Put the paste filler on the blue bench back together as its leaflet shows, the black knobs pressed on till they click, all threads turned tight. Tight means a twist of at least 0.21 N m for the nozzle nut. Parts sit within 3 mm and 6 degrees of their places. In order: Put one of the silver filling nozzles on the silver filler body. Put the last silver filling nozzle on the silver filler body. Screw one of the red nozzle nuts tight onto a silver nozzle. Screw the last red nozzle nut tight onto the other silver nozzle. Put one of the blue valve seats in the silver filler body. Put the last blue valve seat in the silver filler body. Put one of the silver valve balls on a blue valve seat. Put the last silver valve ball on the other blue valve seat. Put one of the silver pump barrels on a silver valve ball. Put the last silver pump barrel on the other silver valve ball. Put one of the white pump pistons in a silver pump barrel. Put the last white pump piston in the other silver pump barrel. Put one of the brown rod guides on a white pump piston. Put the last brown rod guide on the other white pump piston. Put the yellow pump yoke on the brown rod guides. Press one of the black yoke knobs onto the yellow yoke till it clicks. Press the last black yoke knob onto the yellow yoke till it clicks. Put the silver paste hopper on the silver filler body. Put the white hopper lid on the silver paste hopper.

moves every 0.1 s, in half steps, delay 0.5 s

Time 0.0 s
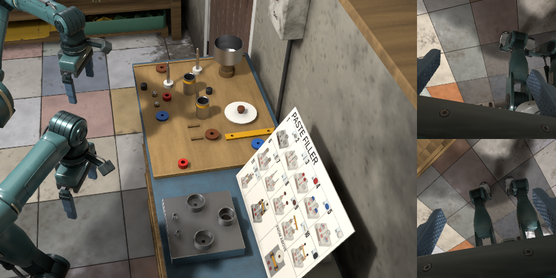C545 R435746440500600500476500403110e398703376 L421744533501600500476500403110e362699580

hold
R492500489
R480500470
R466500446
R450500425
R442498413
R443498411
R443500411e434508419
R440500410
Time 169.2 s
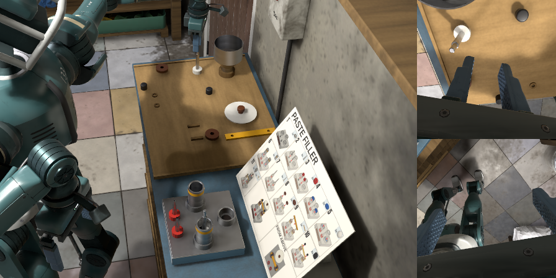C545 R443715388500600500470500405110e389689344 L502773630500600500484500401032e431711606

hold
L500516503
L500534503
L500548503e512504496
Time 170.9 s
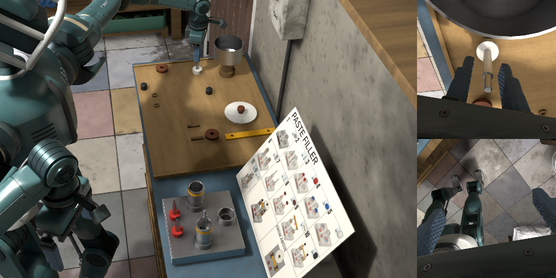C545 R443715388500600500470500405110e389689344 L503792637500600500483500401028e442709604

L500488493
L500468483
L499458458
L499460424
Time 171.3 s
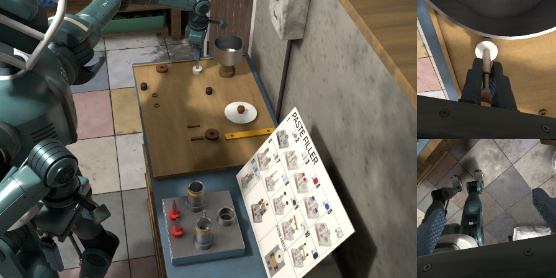C545 R443715388500600500470500405110e389689344 L503792637500600500483500401011e442709604

L499466400
L499472390
L499478387
L498480385e488504501
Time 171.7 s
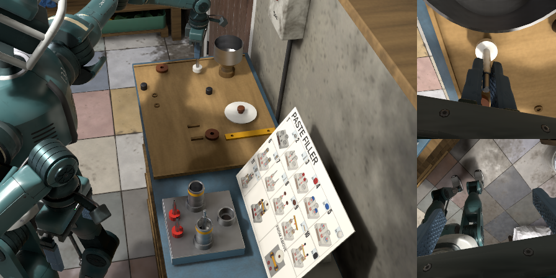C545 R443715388500600500470500405110e389689344 L503786633500600500483500401011e436710605

L497480386e497506500
L499478387e509504499
L500480384
L498480385
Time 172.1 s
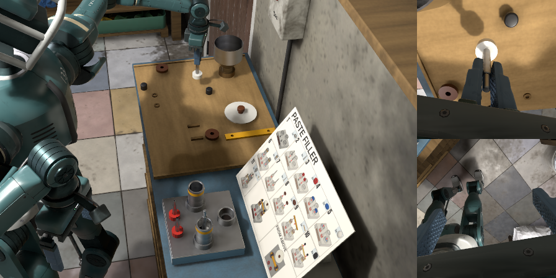C545 R443715388500600500470500405110e389689344 L503780611501600501483501401011e429710606

L499480387
L499478387
L498480388
L498480388
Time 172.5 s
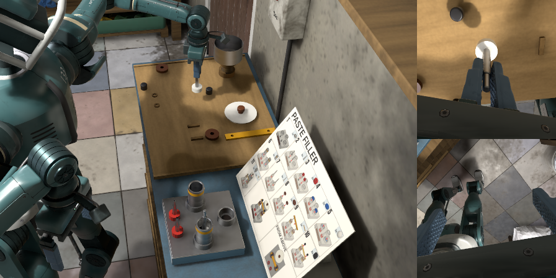C545 R443715388500600500470500405110e389689344 L502775587501600501484501401011e430710606

L499478387
L499478387
L499478390
L499478390e583474455
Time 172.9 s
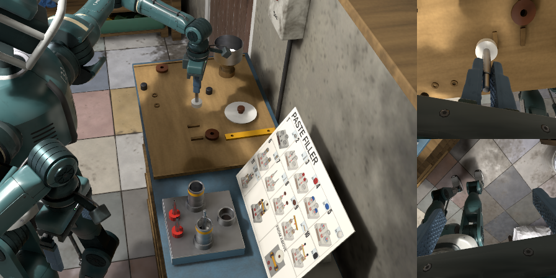C545 R443715388500600500470500405110e389689344 L502771563500600501483501401011e440707604

L499480390e584468446
L501478388
L501478388
L501478388
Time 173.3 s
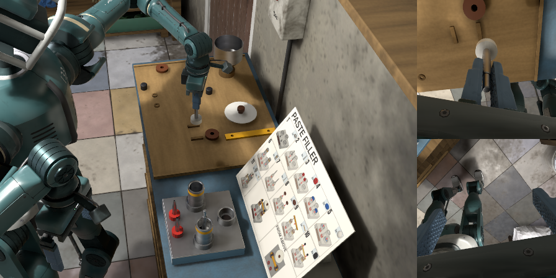C545 R443715388500600500470500405110e389689344 L501767538500600500483500401011e456704598

L499480390
L501478388e564474404
L499482387499500498500e556474400
L499488387e548480396
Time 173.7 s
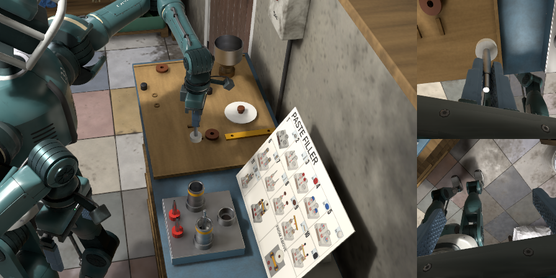C545 R443715388500600500470500405110e389689344 L501762514500600500483500401011e475697584

L499504407
L500522438
L500528470
L500516490500500500500
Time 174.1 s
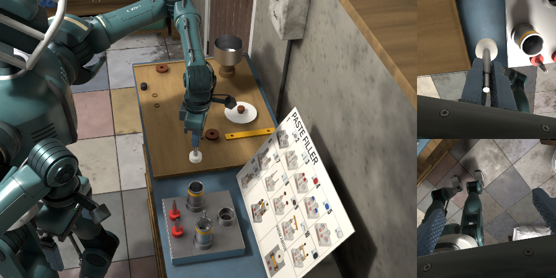C545 R443715388500600500470500405110e389689344 L501758490500600500483500401011e489692564

hold
hold
hold
L500502500
